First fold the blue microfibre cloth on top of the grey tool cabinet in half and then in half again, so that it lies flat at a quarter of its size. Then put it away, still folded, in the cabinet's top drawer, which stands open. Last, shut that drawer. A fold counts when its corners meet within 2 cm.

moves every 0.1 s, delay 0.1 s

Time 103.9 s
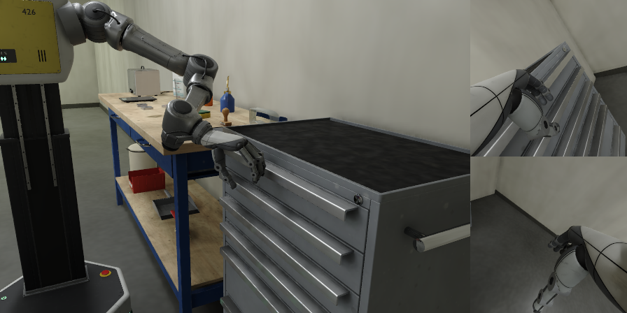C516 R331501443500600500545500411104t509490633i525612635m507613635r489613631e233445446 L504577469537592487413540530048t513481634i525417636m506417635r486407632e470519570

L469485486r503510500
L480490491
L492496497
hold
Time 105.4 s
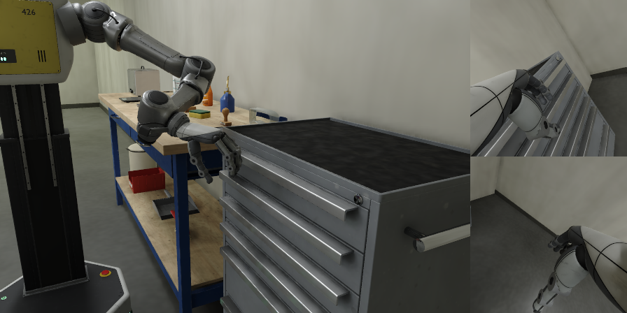C516 R330501443500600500545500411104t509490633i525612635m507613635r489613631e233445447 L492572463537592487413539530050t513482634i525417636m506416635r489415632e468520564

done
